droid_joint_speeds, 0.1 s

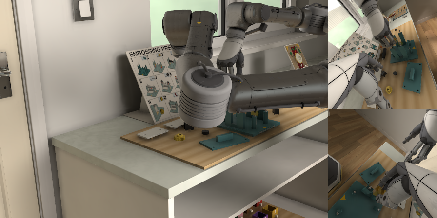R joints 93 34 -65 101 103 -76 -6, 556 73 940, -1 -27 -96, -6 96 -26, 14, tips 16 35 134, 24 66 135, 6 66 136, -11 60 132. L joints 52 78 -26 120 104 -74 -5, 563 284 960, 0 0 -100, -50 87 0, 104, tips 9 10 133, 25 -112 135, 6 -113 135, -11 -113 131. Torso joints 555. Base. Camera -283 1229 1281, 69 -67 -29, -70 -71 -3

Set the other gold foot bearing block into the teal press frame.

[-0.08, -0.05, -0.10, 0.07, -0.19, 0.11, 0.17, 1.00, 0.000, 0.000, 0.000, 0.008, -0.002, -0.010, 0.000, 0.000, 0.000, 0.000, 0.000, 0.000, -0.01, 0.01, 0.01, 0.00, 0.00, 0.00, 0.00, 0.00, 0.000, 0.000, 0.000, 0.000, 0.000, 0.000, 0.000, 0.000, 0.000, 0.000, 0.000, 0.000, 0.000, 0.000, 0.000, 0.00]
